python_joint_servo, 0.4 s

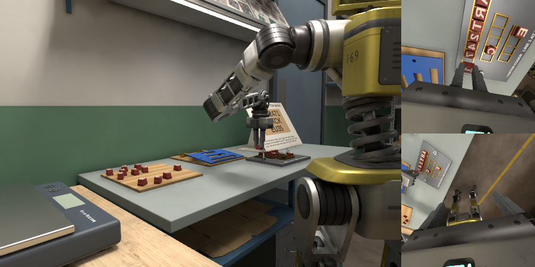R joints 107 35 -73 103 -69 112 -106, 382 -129 374, 0 0 -100, 0 -100 0, 110. L joints 53 31 -55 89 -122 101 -3, 481 176 71, 1 1 -100, -74 -67 -1, 19. Torso joints 482. Base. Camera -623 392 227, 99 4 -9, 4 -100 -2
right.servo_j([1.866, 0.609, -1.266, 1.791, -1.205, 1.963, -1.847])
right.gripper.move(0.110)
left.servo_j([0.921, 0.548, -0.963, 1.554, -2.138, 1.760, -0.057])
left.gripper.move(0.019)
torso.move(0.482)
base.move(0.000, 0.000, 0.000)

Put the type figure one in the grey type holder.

left.servo_j([0.906, 0.543, -0.973, 1.532, -2.150, 1.732, -0.067])
left.gripper.move(0.010)
